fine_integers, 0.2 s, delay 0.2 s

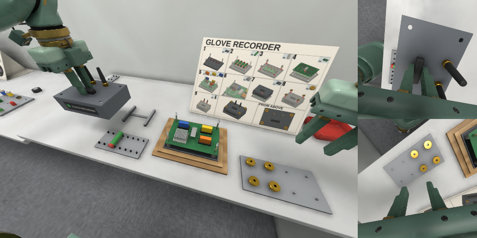R 451 -218 972, 0 0 -100, 34 94 0, 38. L 474 389 992, -1 0 -100, 100 0 -1, 15. Base. Camera 235 22 1185, 68 19 -70, 27 -96 0
45136,-21770,97238,5469,30910,24,3823,47422,38880,99161,-22198,-22192,120,1522,0,0,0

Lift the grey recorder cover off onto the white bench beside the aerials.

45149,-21790,97251,5466,30909,22,3823,47547,45824,97179,-22230,-22214,-1,0,23,-19,2
